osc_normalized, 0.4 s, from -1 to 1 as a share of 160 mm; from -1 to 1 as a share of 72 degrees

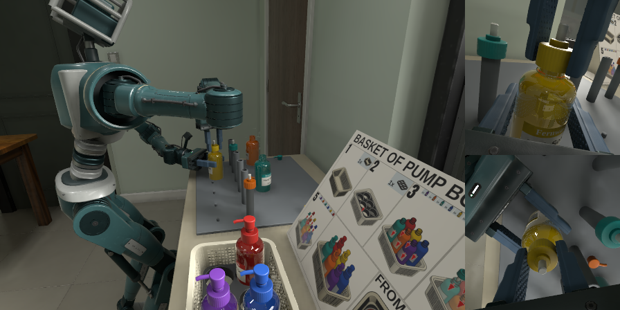R 335 -220 950, 0 0 -100, 100 -7 0, 31. L 339 -227 895, 51 -86 0, -86 -51 0, 54. Base. Camera -114 -1010 1241, 52 78 -34, 82 -57 -4

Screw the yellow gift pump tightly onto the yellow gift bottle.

[-0.006, 0.000, -0.003, 0.001, 0.003, -0.618, 0.53, 0.000, 0.000, 0.000, 0.000, 0.000, 0.000, 0.20, 0.000, 0.000, 0.000]
